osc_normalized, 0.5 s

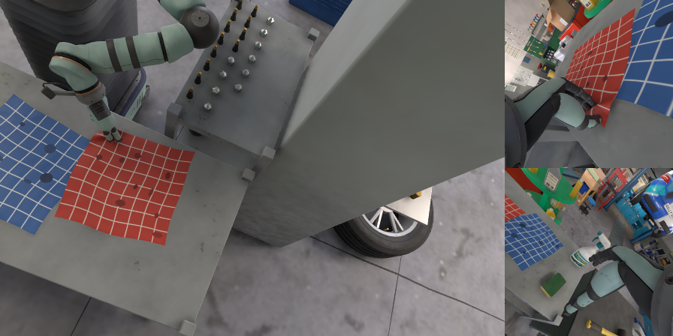R 404 22 1200, 0 0 -100, 100 0 0, 81, tips 13 -10 103, 18 89 104, 3 90 105. L 441 389 893, -7 7 -99, -51 -86 -3, 18, tips 12 -23 104, 17 -53 106, 3 -53 105. Camera 775 655 1765, -43 11 -90, -33 90 27

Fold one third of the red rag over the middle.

[0.000, 0.000, 0.000, 0.000, 0.000, 0.000, -1.00, 0.000, 0.000, 0.000, 0.000, 0.000, 0.000, 0.000, 0.000, 0.000, 0.017, 0.029, 0.001, 0.032, -0.025, 0.000, 0.96, 0.001, -0.037, 0.000, 0.005, 0.055, -0.002, 0.000, 0.047, 0.001]
